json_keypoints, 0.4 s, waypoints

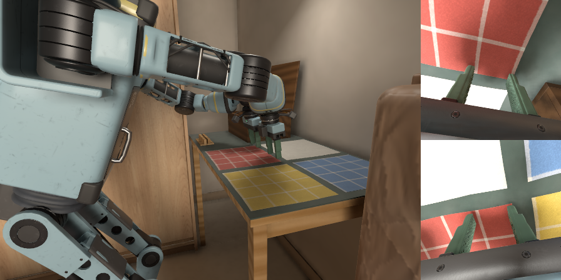R 586 54 805, 14 0 -99, -1 -100 0, 50. L 586 219 805, 14 0 -99, 1 100 0, 50. Base. Camera 165 -676 1073, 22 94 -24, 97 -24 -6
{"right": {"points": [568.8, 53.7, 924.0, 585.9, 88.7, 805.2, 585.5, 18.5, 805.3]}, "left": {"points": [568.8, 219.1, 923.3, 586.4, 254.1, 804.6, 585.7, 184.0, 804.5]}, "base": [0.0, 0.0, 0.000]}

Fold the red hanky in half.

{"right": {"points": [568.9, 53.7, 912.5, 586.0, 88.5, 793.7, 585.5, 18.4, 793.7]}, "left": {"points": [569.0, 218.6, 913.2, 586.6, 253.6, 794.5, 585.9, 183.5, 794.4]}, "base": [0.2, 0.1, 0.000]}
